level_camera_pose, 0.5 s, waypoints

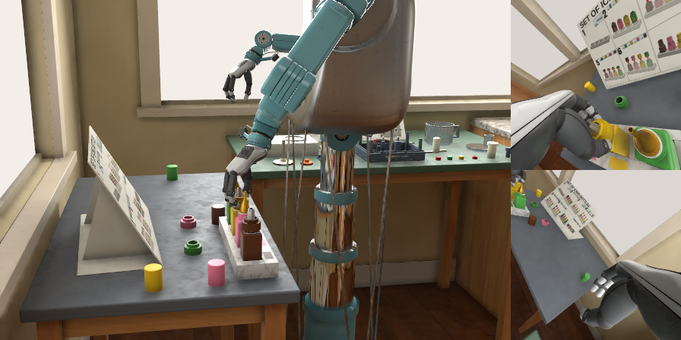R -55 310 2114, 0 100 0, -87 0 -49, 35, tips 16 22 124, 21 72 126, 4 72 125. L -37 463 1407, 0 100 0, 59 0 81, 34, tips 16 -21 124, 21 -70 125, 4 -71 125. Base. Camera 588, 0 26 96, 100 -1 0
R486578778500600500413500451035t500500500i500500500m500500500 L491616602500600500559500581034t500500500i500500500m500500500 B500500500

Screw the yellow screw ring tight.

R486578778500600500413499451035t500499500 L491616602500600500600500494020t502473492i499518495m501510497
